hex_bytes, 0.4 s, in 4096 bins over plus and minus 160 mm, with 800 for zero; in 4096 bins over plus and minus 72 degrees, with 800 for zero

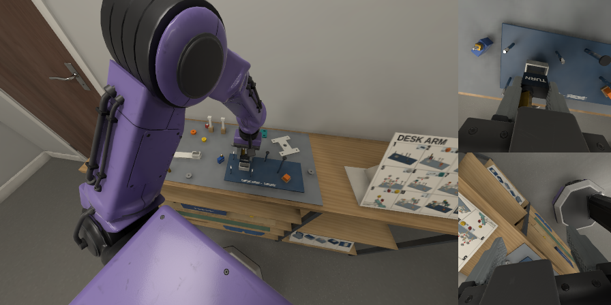R 468 313 21, 0 100 0, -64 0 -77, 94. L 66 502 381, -1 100 0, 98 1 -18, 39. Base. Head 34 52. Camera 614, 0 78 62, 100 0 0

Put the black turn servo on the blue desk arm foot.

80080080080080080000080380F8C7800800800B0A800800800800800
